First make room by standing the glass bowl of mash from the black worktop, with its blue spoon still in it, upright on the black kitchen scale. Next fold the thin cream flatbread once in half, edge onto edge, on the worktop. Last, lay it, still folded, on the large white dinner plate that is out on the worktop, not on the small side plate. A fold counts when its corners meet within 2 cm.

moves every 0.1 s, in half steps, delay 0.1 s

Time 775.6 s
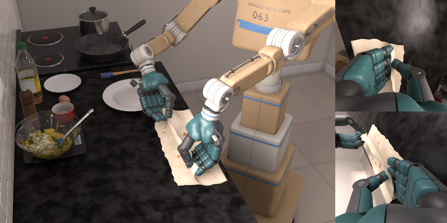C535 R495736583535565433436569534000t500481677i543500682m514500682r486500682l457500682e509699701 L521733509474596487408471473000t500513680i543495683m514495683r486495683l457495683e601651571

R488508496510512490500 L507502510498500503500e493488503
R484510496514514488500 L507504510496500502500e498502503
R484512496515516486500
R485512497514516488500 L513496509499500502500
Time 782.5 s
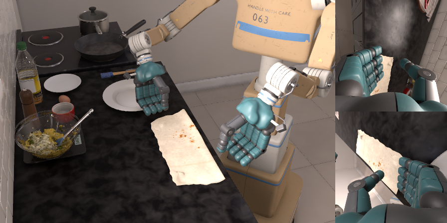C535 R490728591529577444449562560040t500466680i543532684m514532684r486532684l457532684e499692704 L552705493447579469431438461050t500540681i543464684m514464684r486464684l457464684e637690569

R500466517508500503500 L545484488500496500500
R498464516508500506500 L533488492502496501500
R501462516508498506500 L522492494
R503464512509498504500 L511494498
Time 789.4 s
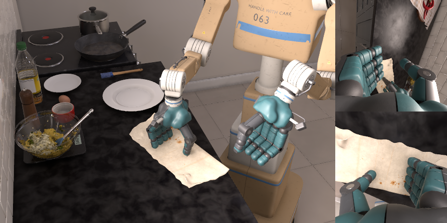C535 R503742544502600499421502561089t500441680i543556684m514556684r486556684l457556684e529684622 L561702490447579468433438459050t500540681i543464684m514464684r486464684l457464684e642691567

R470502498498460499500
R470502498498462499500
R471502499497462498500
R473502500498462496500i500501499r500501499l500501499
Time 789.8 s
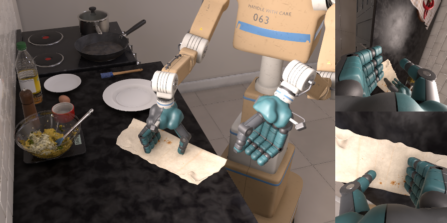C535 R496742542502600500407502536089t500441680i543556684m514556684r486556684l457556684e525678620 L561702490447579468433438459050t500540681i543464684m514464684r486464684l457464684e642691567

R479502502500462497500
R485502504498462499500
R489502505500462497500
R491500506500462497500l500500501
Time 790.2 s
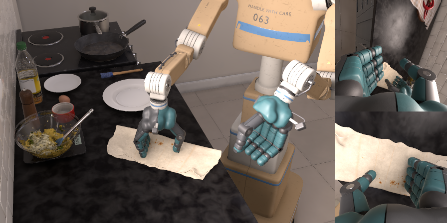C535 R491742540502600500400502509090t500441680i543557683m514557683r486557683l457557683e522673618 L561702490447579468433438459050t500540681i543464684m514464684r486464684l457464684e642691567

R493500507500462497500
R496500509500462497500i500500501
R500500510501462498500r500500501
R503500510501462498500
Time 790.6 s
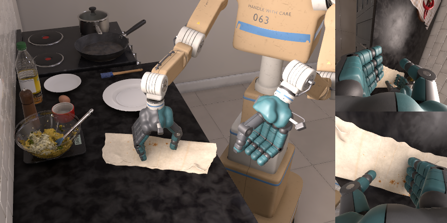C535 R489742540502600500402502481090t500441680i543557683m514557683r486557683l457557683e521670616 L561702490447579468433438459050t500540681i543464684m514464684r486464684l457464684e642691567

R507500510501462498500
R511502513501462498500
R513502512502462497500i500499500
R517502514502462497500r500499500
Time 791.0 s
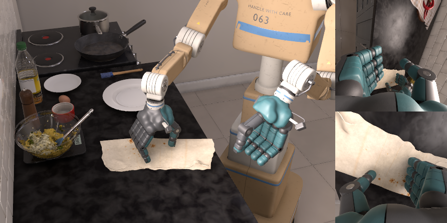C535 R488742541501600501411501455090t500441680i543557684m514557684r486557684l457557684e521671617 L561702490447579468433438459050t500540681i543464684m514464684r486464684l457464684e642691567

R518502516502462497500l500499500
R521502515502462497500
R521502515504460498500
R523502516504462498500
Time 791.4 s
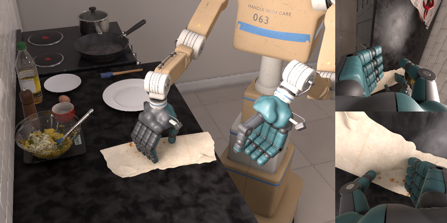C535 R491742542501600501427502432090t500441680i543557684m514557684r486557684l457557684e522674618 L561702490447579468433438459050t500540681i543464684m514464684r486464684l457464684e642691567

R522502514502464497500i500499500
R521502512504466498500r500499500
R517502510503474500500
R513502509503482500500
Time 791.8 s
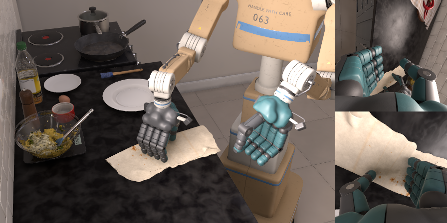C535 R495742543501600501447502415090t500441680i543557684m514557684r486557684l457557684e524678620 L561702490447579468433438459050t500540681i543464684m514464684r486464684l457464684e642691567

R507502510
Ri500498500
hold
R503502507504500498500r500498500
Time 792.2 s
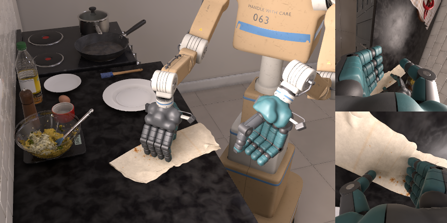C535 R496742544500600501454501411090t500441680i543557684m514557684r486557684l457557684e525680621 L561702490447579468433438459050t500540681i543464684m514464684r486464684l457464684e642691567

hold
hold
hold
hold
R504502508500498500500
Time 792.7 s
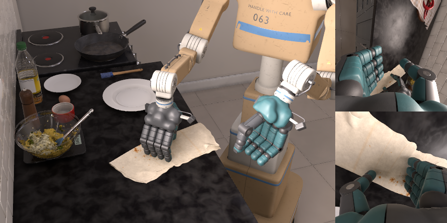C535 R496742544501600502454502411090t500441680i543556684m514556684r486556684l457556684e525679620 L561702490447579468433438459050t500540681i543464684m514464684r486464684l457464684e642691567

R506502509499496502500
R506502509499496502500
R506500509500492500500
R507500510500488500500r500499500
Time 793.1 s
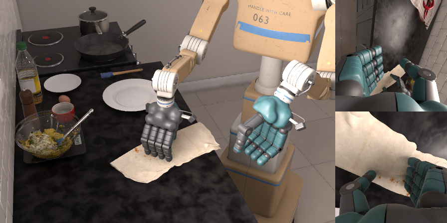C535 R496742544500600500456499410089t500441680i543556684m514556684r486556684l457556684e526682622 L561702490447579468433438459050t500540681i543464684m514464684r486464684l457464684e642691567

R510500510499484502500t500499500r500500499
R511500513500482500500r500501500
R511502513500482500500i500500499
R509502511500482500500i500501500
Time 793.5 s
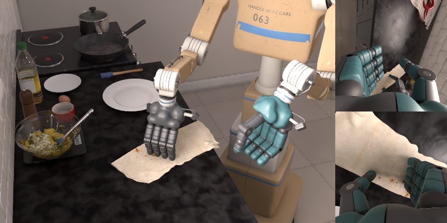C535 R498742546500600500467499406089t500441680i543556684m514556684r486556684l457556684e527685624 L561702490447579468433438459050t500540681i543464684m514464684r486464684l457464684e642691567

R507500510500486500500
R504500508500492500500t500499500
hold
hold
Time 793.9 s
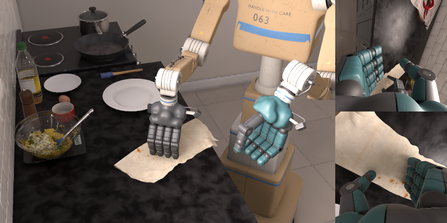C535 R499742546499600500475500403090t500441680i543556684m514556684r486556684l457556684e527685624 L561702490447579468433438459050t500540681i543464684m514464684r486464684l457464684e642691567

hold
R503490507t500502500i500497500m500497500r500497500l500497500
R506478509497498500500t500508500i500492500m500492500r500492500l500492500
R510464520492496501500t500512500i500488500m500488500r500488500l500488500
R518460533486494499500t500512500i500488500m500488500r500488500l500488500
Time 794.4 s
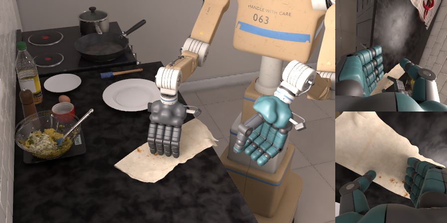C535 R499740547499600499475499403086t500442680i543554684m514554684r486554684l457554684e527686625 L561702490447579468433438459050t500540681i543464684m514464684r486464684l457464684e642691567

R527468549478492499500t500512500i500488500m500488500r500488500l500488500
R531478559471490499500t500510500i500495500m500495500r500495500l500495500
R535482567467488501500t500505500i500495500m500495500r500495500l500495500
R541480574463484500500t500505500
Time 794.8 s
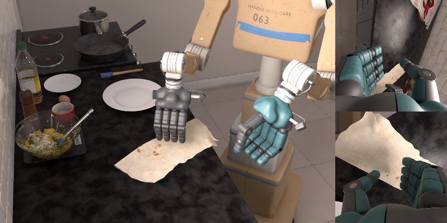C535 R505733557499598479482479404059t500455681i543540684m514540684r486540684l457540684e532704645 L561702490447579468433438459050t500540681i543464684m514464684r486464684l457464684e643691567

R548482584456482500500t500508498i500495499m500495499r500495499l500495499
R553490587453482501500t500502500i500499500m500499500r500499500l500499500
R556496587451480499500t500509498i500496499m500496499r500496499l500496499
R559504582451480499500t500499500i500501500m500501500r500501500l500501500
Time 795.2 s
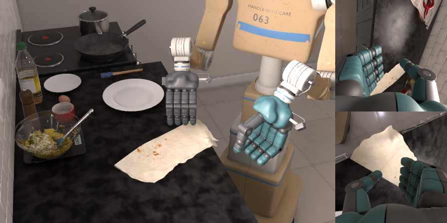C535 R514729572501588452493452412051t500460680i543537683m514537683r486537683l457537683e538715669 L561702491447579468433438459050t500540681i543464684m514464684r486464684l457464684e642691567

R562508579450480498500
R558514574451480499500t500497501i500501500m500501500r500501500l500501500
R551520566453482501500
R531538549463486500500
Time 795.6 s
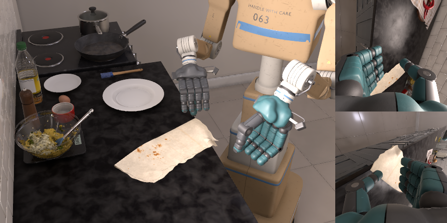C535 R526730588510565425504424435051t500461680i543537683m514537683r486537683l457537683e552718707 L561702491447579468433438459050t500540681i543464684m514464684r486464684l457464684e642690567

R512556531474490499500
R503562507484494498500
R501558488491498499500
R507542470496498499500
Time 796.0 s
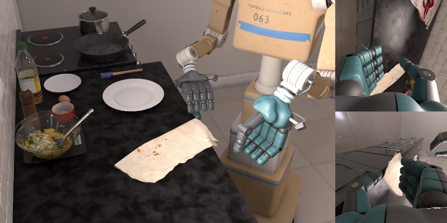C535 R530741595516548414509412453052t500459680i543537683m514537683r486537683l457537683e560713723 L561702491447579468433438459050t500540681i543464684m514464684r486464684l457464684e642690567

R512528457
R516512447
R518504444
R518498444
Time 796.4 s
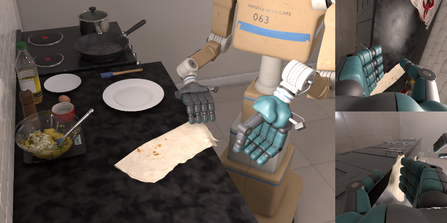C535 R532748586517546413509411455052t500459680i543537683m514537683r486537683l457537683e564717713 L561702491447579468433438459050t500540681i543464684m514464684r486464684l457464684e642690567

R519496447
R517496453
R515496459
R511496468
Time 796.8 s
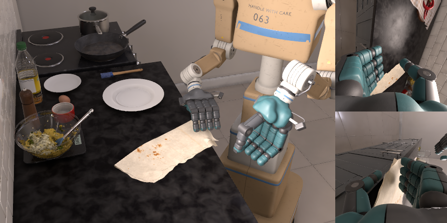C535 R535748574517547413509411454052t500459680i543537683m514537683r486537683l457537683e569719701 L561702490447579468433438459050t500540681i543464684m514464684r486464684l457464684e642691567

R509496477
R504498491
hold
R500496503
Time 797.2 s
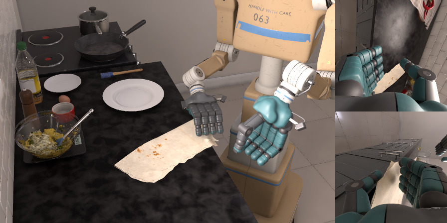C535 R537749568517547413509412454052t500459680i543537683m514537683r486537683l457537683e571720695 L561702490447579468433438459050t500540681i543464684m514464684r486464684l457464684e642691567

hold
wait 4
R500492503t500503500i500498500m500498500r500498500l500498500
R499488504t500505500i500496500m500496500r500496500l500496500
R499488504i500496500m500496500r500496500l500496500
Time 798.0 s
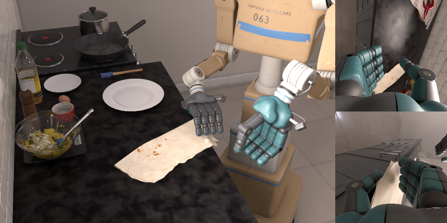C535 R537748569517547413509412454051t500460680i543536683m514536683r486536683l457536683e570720696 L561702490447579468433438459050t500540681i543464684m514464684r486464684l457464684e642691567

R499488504t500505500i500496500m500496500r500496500l500496500
R499486504t500505500i500496500m500496500r500496500l500496500
R499486504t500505500i500496500m500496500r500496500l500496500
R498486503t500505500i500496500m500496500r500496500l500496500
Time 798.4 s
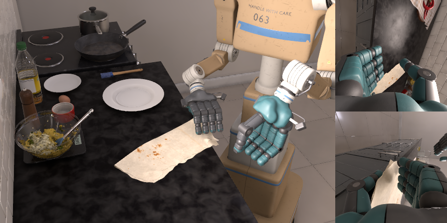C535 R537746569517547413509412454043t500463680i543532683m514532683r486532683l457532683e570720696 L561702490447579468433438459050t500540681i543464684m514464684r486464684l457464684e642691567

R498486503t500505499i500496500m500496500r500496500l500496500
R499486504t500505499i500496500m500496500r500496500l500496500
R499486504t500505500i500496501m500496501r500496501l500496501
R499486504t500505500i500496500m500496500r500496500l500496500
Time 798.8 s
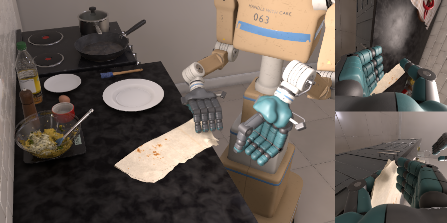C535 R537744570517547413509412454035t500467680i543527683m514527683r486527683l457527683e570720696 L561702490447579468433438459050t500540681i543464684m514464684r486464684l457464684e642690567

R498488506t500505500i500496500m500496500r500496500l500496500
R498488506t500505500i500495500m500495500r500495500l500495500
R499488504t500505500i500495500m500495500r500495500l500495500
R499490504t500505500i500495500m500495500r500495500l500495500
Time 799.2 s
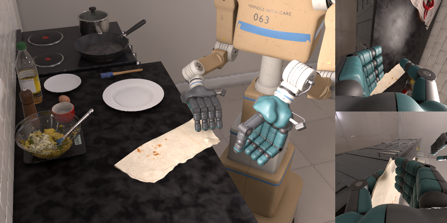C535 R537742571517547413509412454026t500471680i543523683m514523683r486523683l457523683e570719697 L561702490447579468433438459050t500540681i543464684m514464684r486464684l457464684e642690567

R499496504t500506500i500495500m500495500r500495500l500495500
R499500504t500506500i500495500m500495500r500495500l500495500
R499502504t500506500i500495500m500495500r500495500l500495500
R499502504t500506499i500495500m500495500r500495500l500495500
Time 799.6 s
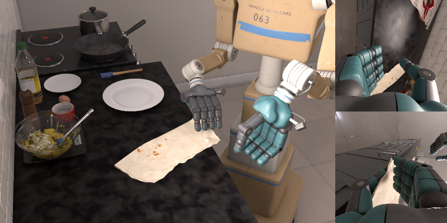C535 R537742571517547413509412454015t500476681i543516683m514516683r486516683l457516683e570719698 L561702490447579468433438459050t500540681i543464684m514464684r486464684l457464684e642690567

Rt500506499i500495500m500495500r500495500l500495500
R500498503t500506499i500495500m500495500r500495500l500495500
Rt500506500i500495500m500495500r500495500l500495500
Ri500495500m500495500r500495500l500495500
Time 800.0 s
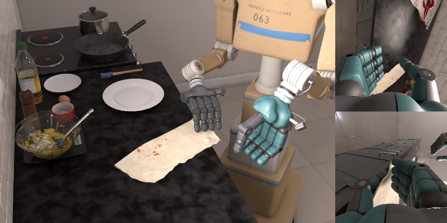C535 R537742572517547413509412454004t500481680i543510683m514510683r486510683l457510683e570719698 L561702490447579468433438459050t500540681i543464684m514464684r486464684l457464684e642690567

Rt500505500i500495500m500495500r500495500l500495500
Rt500506500i500495500m500495500r500495500l500495500
hold
Rt500507497i500497499m500497499r500497499l500497499
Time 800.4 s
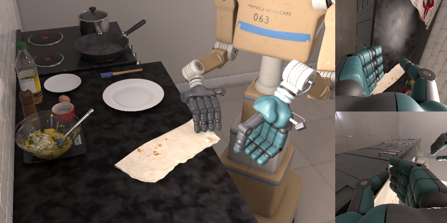C535 R537742572517547413509412454000t500483682i543506684m514506684r486506684l457506684e570719698 L561702490447579468433438459050t500540681i543464684m514464684r486464684l457464684e642690567

Rt500516493i500493497m500493497r500493497l500493497
Rt500525488i500489495m500489495r500489495l500489495
R498492503503500500500t500527487i500488495m500488495r500488495l500488495
R495484506505498496500t500526487
R493472510509496494500
R488462513514494491500
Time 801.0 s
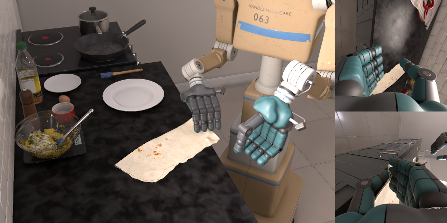C535 R536741572517548414508412453000t500484681i543504684m514504684r486504684l457504684e568720698 L561702490447579468433438459050t500540681i543464684m514464684r486464684l457464684e642690567

R483454517517490487500
R479454519518488488500
R469456522517484490500
R462460522515480493500
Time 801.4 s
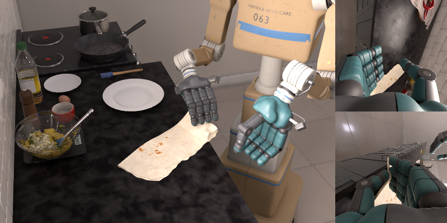C535 R533733575527556421504418443000t500484681i543504684m514504684r486504684l457504684e551719698 L561702490447579468433438459050t500540681i543464684m514464684r486464684l457464684e642691567

R454462523514478495500
R450464525512476494500
R449464527512476494500
R448464524512478497500
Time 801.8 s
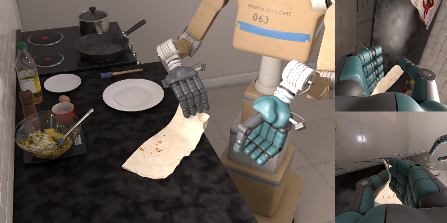C535 R523725580541562433510424436000t500484681i543504684m514504684r486504684l457504684e522710698 L561702491447579468433438459050t500540681i543464684m514464684r486464684l457464684e642691567

R446468523510478500500t500525487i500490495m500490495r500490495l500490495
R442474522509476501500t500523489i500491496m500491496r500491496l500491496
R438478524508476503500
R436480523505476506500t500525488i500490495m500490495r500490495l500490495
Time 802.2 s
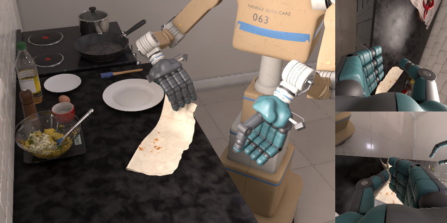C535 R511719585553566446520429433000t500484681i543504684m514504684r486504684l457504684e503697696 L561702491447579468433438459050t500540681i543464684m514464684r486464684l457464684e642691567

R436482523504478508500t500526487r500489495
R436482523507478507500
R435484525507478507500
R437486526504480508500
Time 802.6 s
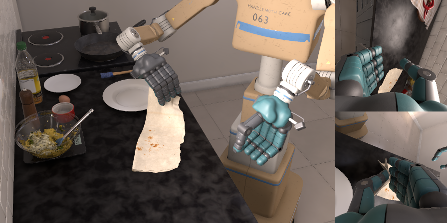C535 R495716591559570460536433435000t500484681i543504684m514504684r486504684l457504684e492686689 L561702491447579468433438459050t500540681i543464684m514464684r486464684l457464684e642691567

R438490534501482508500
R439492540501486508500
R440492543500488507500 L503496502
R441494544500490507500
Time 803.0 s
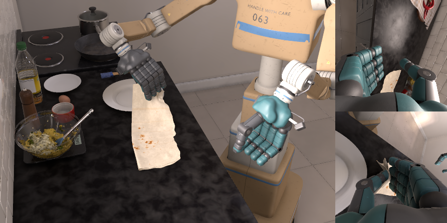C535 R482714597560573468546435439000t500484681i543504684m514504684r486504684l457504684e488680687 L561702491447579468433438459050t500540681i543464684m514464684r486464684l457464684e643691567

R447494543498492506500
R451494541498492506500
R461494534498494506500
R475494521499496504500
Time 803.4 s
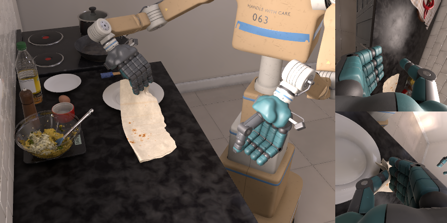C535 R468714607559575471553436444000t500484681i543504684m514504684r486504684l457504684e483673689 L561702491447579468433438459050t500540681i543464684m514464684r486464684l457464684e643691567

R489496512t500525488r500490495
Rt500520491i500492496m500492496r500492496l500492496
Rt500515493i500494497m500494497r500494497l500494497
Rt500514495i500495498m500495498r500495498l500495498
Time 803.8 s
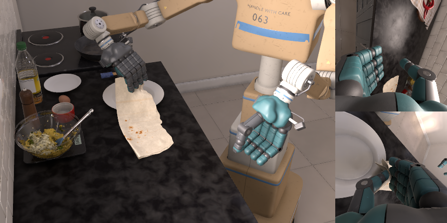C535 R465714609559576471554437445000t500484681i543504684m514504684r486504684l457504684e483672689 L561702491447579468433438459050t500540681i543464684m514464684r486464684l457464684e643691567

hold
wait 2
R507496500
hold
hold
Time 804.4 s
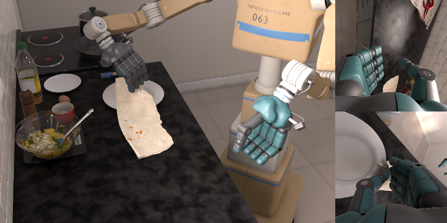C535 R466714609559576472555437445000t500484681i543505684m514505684r486505684l457505684e483672689 L561702491447579468433438459050t500540681i543464684m514464684r486464684l457464684e643691567

hold
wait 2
R501494513499498502500
R497496525497496500500
R490498545497494498500
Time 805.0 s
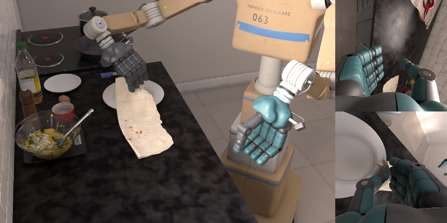C535 R465713611559576472556437446000t500484681i543505684m514505684r486505684l457505684e483672691 L561702490447579468433438459050t500540681i543464684m514464684r486464684l457464684e643691567

R486498561497492498500
R483496569496490499500t500515494i500494497m500494497r500494497l500494497
R483498574496488499500t500517493i500493497m500493497r500493497l500493497
R486500574497488498500t500519491i500492496m500492496r500492496l500492496
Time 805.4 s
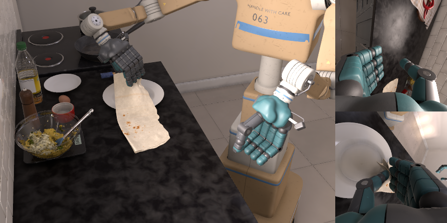C535 R461714625562574474559434452000t500484681i543505684m514505684r486505684l457505684e482668699 L561702491447579468433438459050t500540681i543464684m514464684r486464684l457464684e643691567

R491502575498490499500t500521490i500491496m500491496r500491496l500491496
R495502575498492499500t500524488i500490495m500490495r500490495l500490495
R501504577500492500500t500526487i500489495m500489495r500489495l500489495
R504504577500492500500
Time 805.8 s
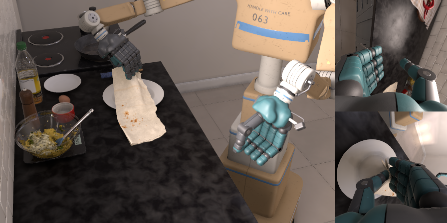C535 R459715639564573476560433457000t500484681i543505684m514505684r486505684l457505684e482665706 L561702491447579468433438459050t500540681i543464684m514464684r486464684l457464684e643691567

R505506575500492500500t500524488i500490495m500490495r500490495l500490495
R505508572500492500500
R508512567500494500500t500526487i500489495m500489495r500489495l500489495
R510514561500494500500
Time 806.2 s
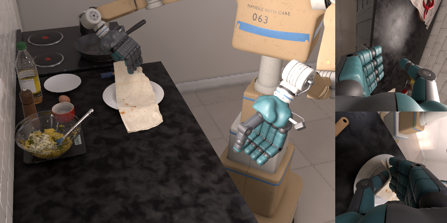C535 R459717655565573480563433461000t500484681i543505684m514505684r486505684l457505684e483661716 L561702491447579468433438459050t500540681i543464684m514464684r486464684l457464684e643691567

R511516557501494498500t500521490i500491496m500491496r500491496l500491496
R509520549501494498500t500517493i500493497m500493497r500493497l500493497
R505524541t500513495i500495498m500495498r500495498l500495498
R504528532
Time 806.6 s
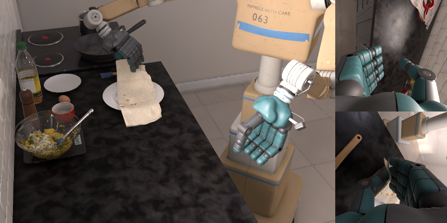C535 R461723667567572482564432463000t500484681i543505684m514505684r486505684l457505684e486659723 L561702491447579468433438459050t500540681i543464684m514464684r486464684l457464684e643690567

R502528524
R503522517
R503510510t500515494i500494497m500494497r500494497l500494497
R503502507t500513494
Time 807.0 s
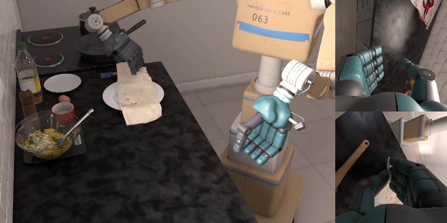C535 R460728671567572482563432463000t500484681i543505684m514505684r486505684l457505684e487662723 L561702491447579468433438459050t500540681i543464684m514464684r486464684l457464684e643690567

R505498504
hold
hold
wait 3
R500498503499500502500
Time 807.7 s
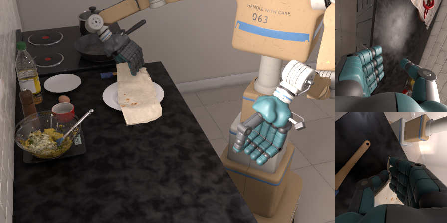C535 R460729671567572483564432463000t500484681i543505684m514505684r486505684l457505684e487662723 L561702491447579468433438459050t500540681i543464684m514464684r486464684l457464684e643691567

R496502505497500500500
R493508507494502501500
R490512507492502501500
R487514508492502501500
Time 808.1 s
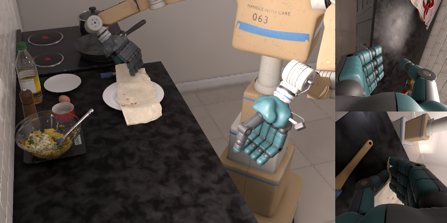C535 R459731672566572480564432464000t500484681i543505684m514505684r486505684l457505684e487663722 L561702491447579468433438459050t500540681i543464684m514464684r486464684l457464684e643691567

R487512508492504501500
R493510507493502503500
R498504506496502502500
R500500503
